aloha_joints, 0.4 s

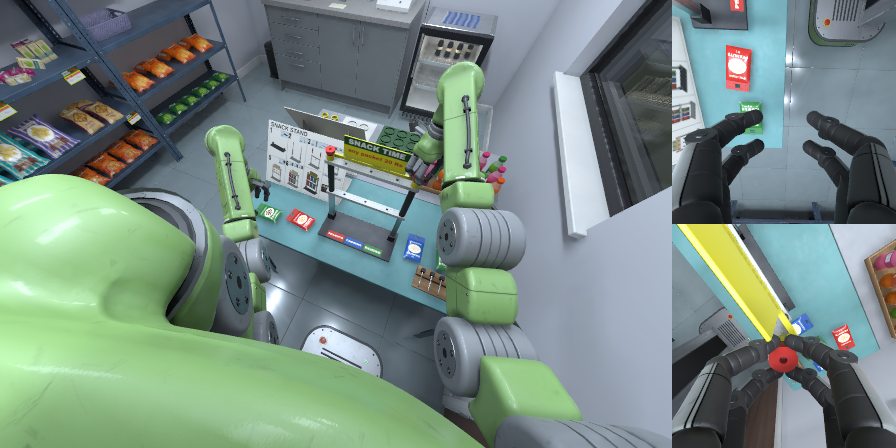R joints -19 38 60 13 57 -144 108, 616 -14 416, -1 0 -100, 85 -53 -1, 3, tips 19 -11 145, 18 8 145, -18 8 145, -18 -8 145. L joints 40 -17 80 48 57 -144 18, 404 463 287, 0 0 -100, -100 0 0, 45, tips 18 31 146, 18 -30 146, -18 -30 146, -18 30 146. Torso joints 832. Base. Camera 97 29 913, 47 20 -86, 40 -92 0
[0.690, -0.293, 1.399, 0.834, 1.000, -2.518, 0.312, 0.36, 0.018, 0.031, 0.146, 0.018, -0.030, 0.146, -0.018, -0.030, 0.146, -0.018, 0.030, 0.146, -0.329, 0.669, 1.041, 0.222, 0.996, -2.512, 1.884, 0.02, 0.019, -0.011, 0.145, 0.018, 0.008, 0.145, -0.018, 0.008, 0.145, -0.018, -0.008, 0.145, 0.832, 0.000, 0.000, 0.000]

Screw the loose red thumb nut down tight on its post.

[0.690, -0.292, 1.402, 0.833, 1.002, -2.519, 0.314, 0.36, 0.018, 0.031, 0.146, 0.018, -0.030, 0.146, -0.018, -0.030, 0.146, -0.018, 0.029, 0.146, -0.328, 0.675, 1.041, 0.217, 1.002, -2.516, 2.362, 0.00, 0.019, -0.005, 0.143, 0.018, -0.002, 0.141, -0.018, -0.001, 0.142, -0.018, 0.002, 0.141, 0.831, 0.000, 0.000, 0.000]
